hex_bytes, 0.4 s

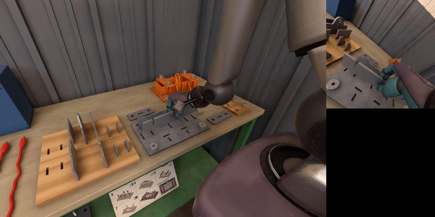R 44 351 467, -13 97 20, -54 -24 81, 1, tips 15 39 124, 23 55 125, 6 54 126, -10 42 56, -22 42 51. Base. Camera 434, 0 56 83, 100 -1 0

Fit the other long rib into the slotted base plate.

78778297E7E97E186CFFF7F87F38078008008008008008007FD8107F0800800800800800800
